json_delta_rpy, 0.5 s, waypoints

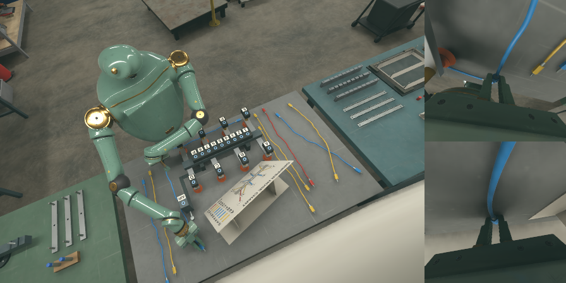R 728 -277 16, 71 6 -70, -8 100 0, 15. L 249 -145 61, -33 9 -94, -26 -97 0, 15. Base. Camera 887 -159 1087, -43 25 -87, 67 73 -13

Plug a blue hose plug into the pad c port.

{"right": {"position": {"x": -41.5, "y": 7.9, "z": 114.9}, "rotation": {"roll": -1.7, "pitch": 23.8, "yaw": -9.7}, "grip": 0.00}, "left": {"position": {"x": 57.3, "y": 39.1, "z": 52.9}, "rotation": {"roll": -5.2, "pitch": -17.4, "yaw": -3.3}, "grip": 0.00}}
